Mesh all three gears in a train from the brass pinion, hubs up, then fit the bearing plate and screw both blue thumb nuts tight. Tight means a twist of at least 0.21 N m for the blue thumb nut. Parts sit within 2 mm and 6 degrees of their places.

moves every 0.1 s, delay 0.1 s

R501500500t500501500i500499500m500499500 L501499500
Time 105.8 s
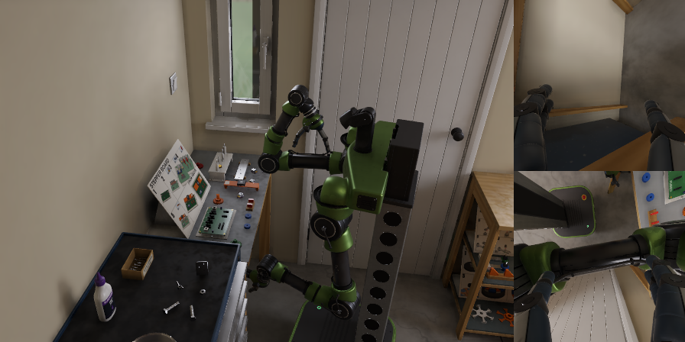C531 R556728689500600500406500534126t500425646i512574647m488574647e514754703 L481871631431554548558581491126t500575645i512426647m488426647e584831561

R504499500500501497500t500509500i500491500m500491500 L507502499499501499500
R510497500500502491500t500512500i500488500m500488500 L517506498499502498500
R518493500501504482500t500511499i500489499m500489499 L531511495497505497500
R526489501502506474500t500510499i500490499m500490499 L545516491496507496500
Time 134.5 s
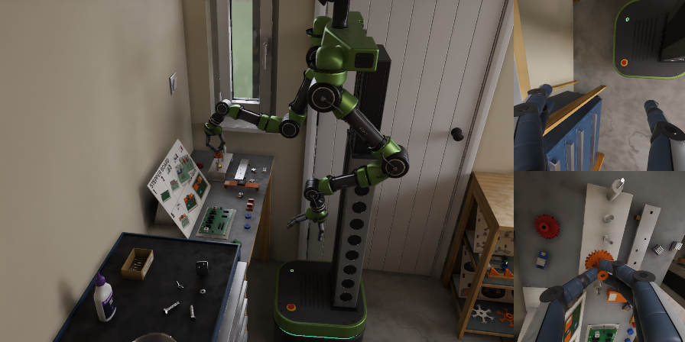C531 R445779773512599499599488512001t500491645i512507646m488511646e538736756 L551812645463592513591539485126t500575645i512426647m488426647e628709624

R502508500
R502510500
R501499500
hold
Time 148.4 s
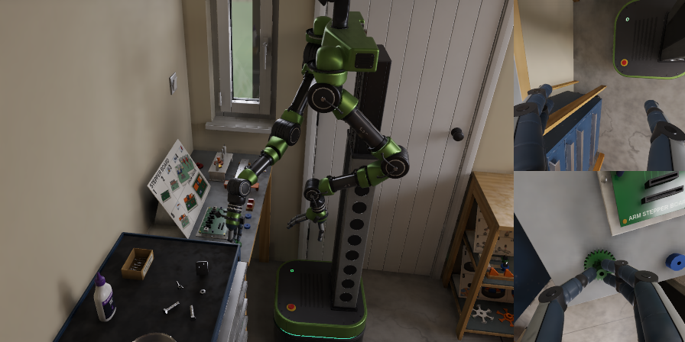C531 R475805623502600506532494595006t500488646i512510647m488512647e529718701 L551812645463592514591539485126t500575645i512426647m488426647e628709624

Rt500505497i500497498m500496498
Rt500510496i500494497m500493497
Rt500509496
hold
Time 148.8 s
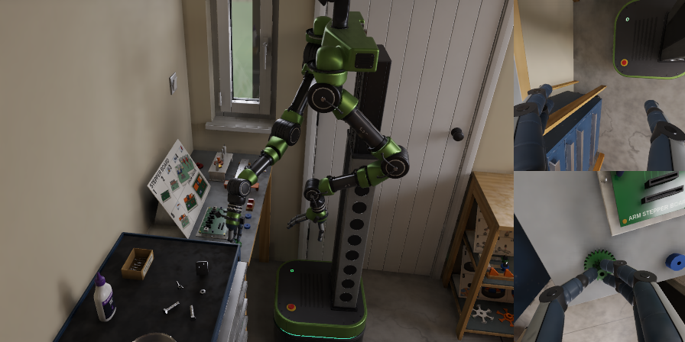C531 R475805623502600506532494595003t500490645i512510646m488511647e529718701 L551812645463592514591539485126t500575645i512426647m488426647e628709624

hold
R501498501
R501495501t500507498
R500487501
R500477502
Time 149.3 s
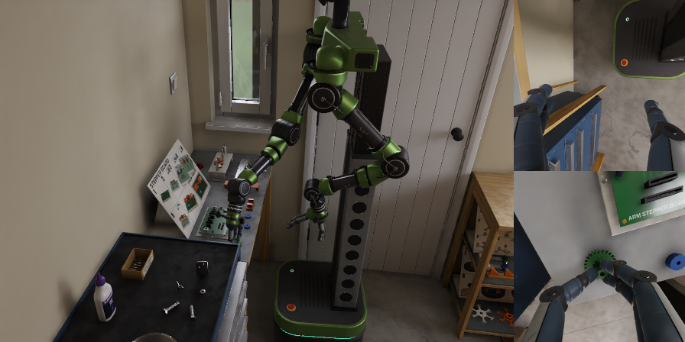C531 R475804623501600506532494595003t500490645i512510646m488511647e530718701 L551812645463592514591539485126t500575645i512426647m488426647e628709624

R498465507500501499500
R497457516500503499500
R495457532500506500500
R495463548500509500500t500508496i500493497m500492497
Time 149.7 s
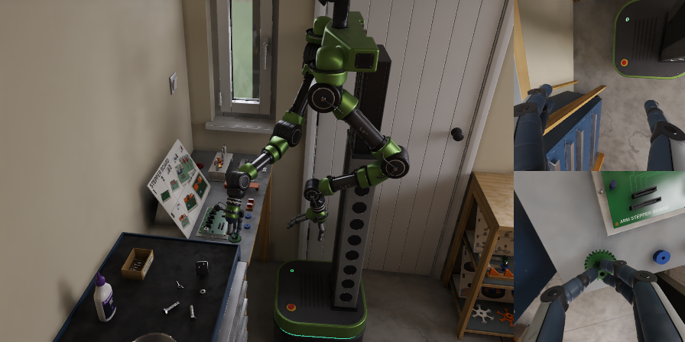C531 R474794626502600506533494594003t500490646i512510646m488511647e533724707 L551812645463592514591539485126t500575645i512426647m488426647e628709624

R493473561501512500500t500509496m500491497
R490481568501514499500t500510495i500492497m500491496
R491488571501514499500i500493497
R492491572501514499500m500490496
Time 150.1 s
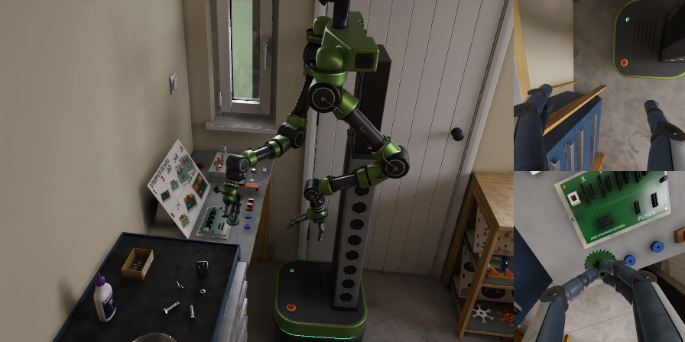C531 R471786641502600505543494590002t500491645i512509646m488511647e537730717 L551812645463592514591539485126t500575645i512426647m488426647e628709624

R493492572501514500500i500496498
R493491572501515500500
R492491572501515500500
R491491572501515499500
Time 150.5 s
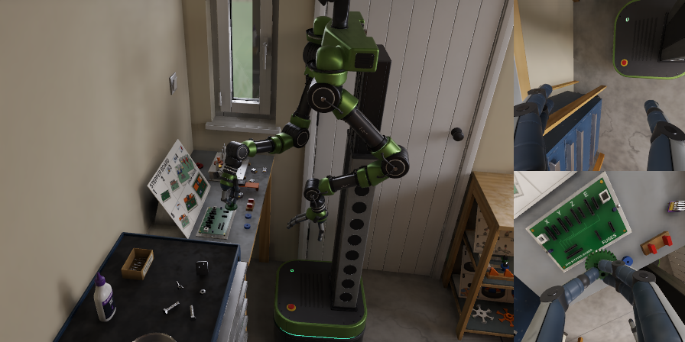C531 R468783664504600505557494582001t500491645i512507645m488511647e543736730 L551812645463592514591539485126t500575645i512426647m488426647e628709624

R491492572501514499500
R490492572501514500500
R490491573501514500500
R490490574501514500500
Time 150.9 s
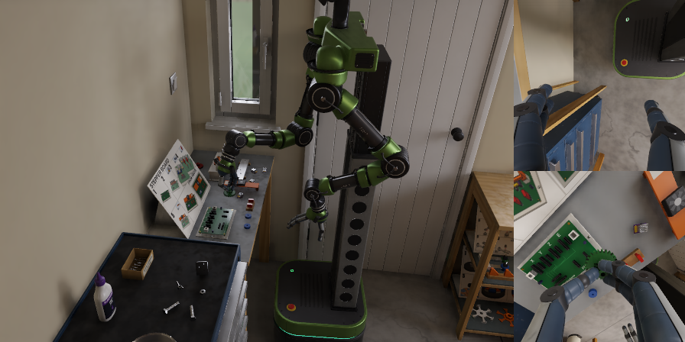C531 R465780687505600504569493572001t500491645i512507645m488511647e548739739 L551812645463592514591539485126t500575645i512426647m488426647e628709624

R490490573501514500500
R490490572501514500500
R489491570501514500500
R490492570501515499500
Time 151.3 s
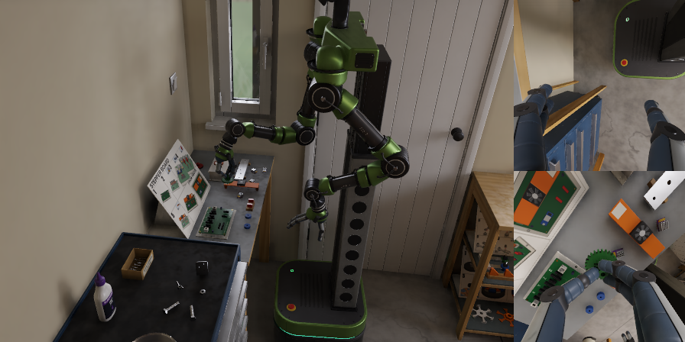C531 R461777710506600504580493560001t500491645i512507645m488511647e552740745 L551812645463592513591539485126t500575645i512426647m488426647e628709624

R491492570501515499500t500508496i500497499m500489495
R491492571501515500500
R491492572501514500500
R490493573501514500500
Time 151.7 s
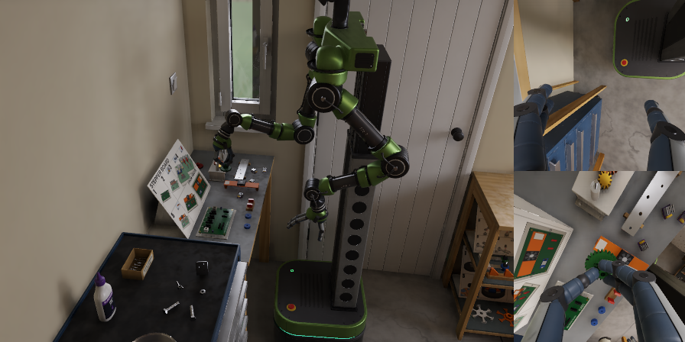C531 R457774735507600503589492544001t500491644i512507645m488511646e552740749 L551812645463592513591539485126t500575645i512426647m488426647e628709624

R491493573501514500500
R492493572501514500500
R492496572501514500500
R492502571501513500500
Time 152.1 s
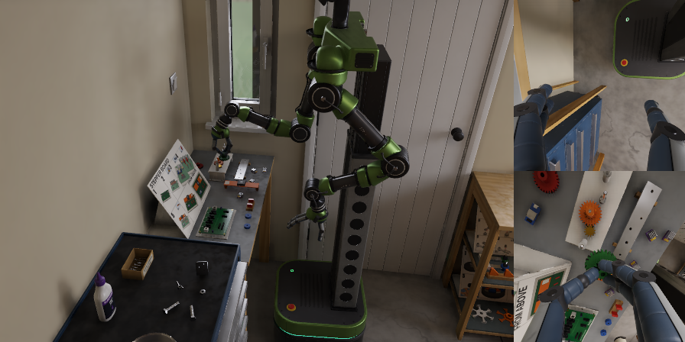C531 R453772759507600502595492530001t500491644i512507645m488511646e548739753 L551812645463592513591539485126t500575645i512426647m488426647e628709624

R492510562501510500500
R494518551501507500500
R496520534
R498518521
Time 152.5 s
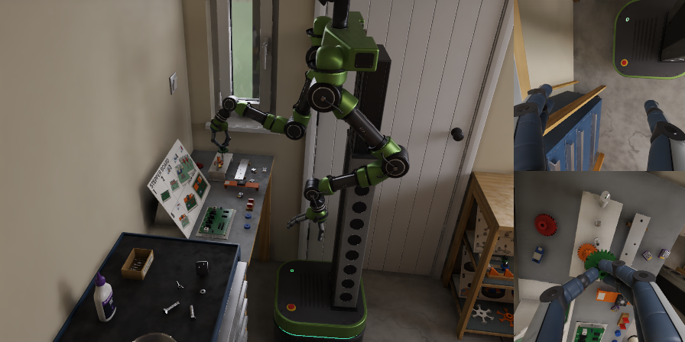C531 R451775776508600501598492520001t500491644i512507645m488511646e545738756 L551812645463592513591539485126t500575645i512426647m488426647e628709624

R499512510500501500500
hold
hold
hold
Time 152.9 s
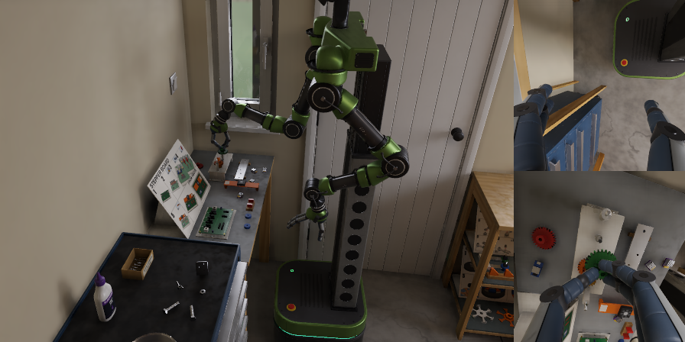C531 R450779782508600501598492518001t500491644i512507645m488511646e544738758 L551812645463592513591539485126t500575645i512426647m488426647e628709624

R501500500
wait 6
R501500499
hold
hold
R500499499500500501500
R499499499498500503500
